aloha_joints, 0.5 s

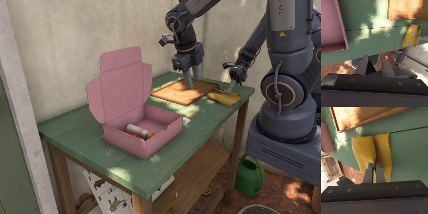R joints 3 44 -16 107 44 52 -57, 414 -136 27, -8 70 -71, 8 -70 -71, 6. L joints 3 6 -7 117 3 57 -8, 359 219 177, 2 -37 -93, 5 -93 37, 33. Torso joints 530. Base. Camera -128 836 427, 66 -63 -41, -69 -73 0
[0.044, 0.100, -0.117, 2.037, 0.053, 0.991, -0.143, 0.30, 0.061, 0.765, -0.279, 1.873, 0.764, 0.910, -0.987, 0.05, 0.530, 0.000, 0.000, 0.000]

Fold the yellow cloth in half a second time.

[0.044, 0.100, -0.117, 2.037, 0.053, 0.991, -0.143, 0.30, 0.038, 0.748, -0.276, 1.886, 0.764, 0.906, -0.962, 0.44, 0.530, 0.000, 0.000, 0.000]
